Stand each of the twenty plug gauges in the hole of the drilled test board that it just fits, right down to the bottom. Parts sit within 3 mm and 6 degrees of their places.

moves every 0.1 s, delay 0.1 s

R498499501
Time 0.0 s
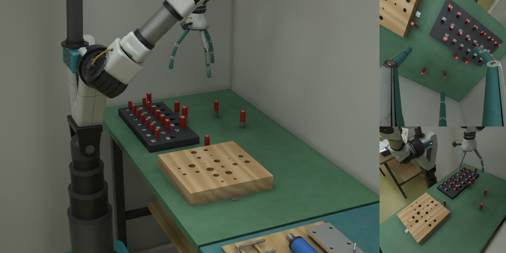C524 R505679788500600500459500591175t500404700i583548700m417548700e503588701

B495502500
B484508500
B470516500
B459522500
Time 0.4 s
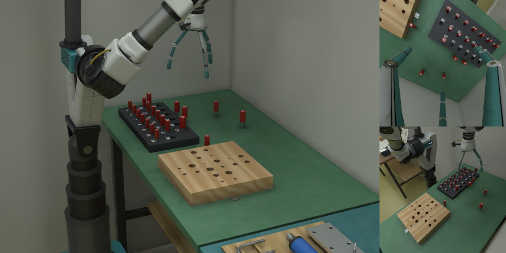C524 R497679788499600500459499591175t500404700i583548700m417548700e497588701

B454524500
B457522500
B466516500
B481508500
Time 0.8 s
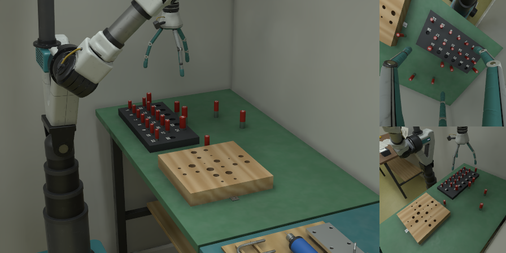C524 R477679791500600500459501591175t500404700i583548700m417548700e477588703

hold
hold
hold
R498498498
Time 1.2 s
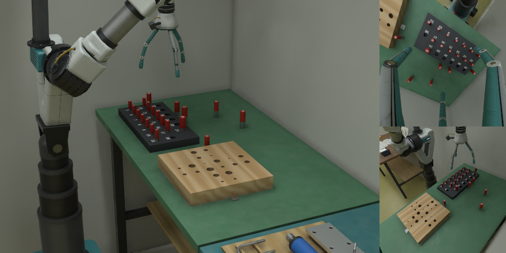C524 R478679789499600500459500591175t500404700i583548700m417548700e476588701

hold
hold
hold
hold
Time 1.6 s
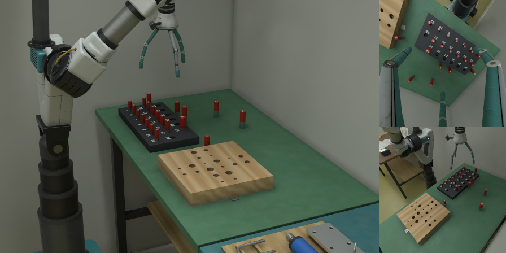C524 R478679789500600500459500591175t500404700i583548700m417548700e476588702

hold
hold
R497500502t500503500i497499500m503499500
R495501504t500509500i492496500m508496500
R490504507500499500500t500512500i490494500m510494500
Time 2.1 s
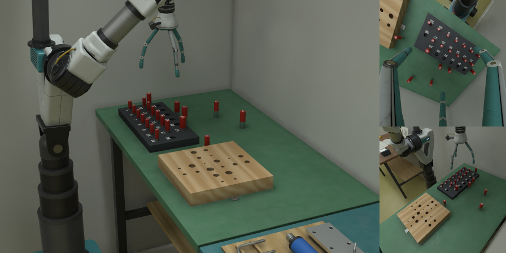C524 R477679790500600500459500591171t500408700i579546700m421546700e476588702

R487506511500498500500t500511500i491494500m509494500
R481510515500496500500t500511500i491494500m509494500
R477512519500495500500t500511500i491495500m509495500
R474515522500494500500t500511500i490495500m510495500
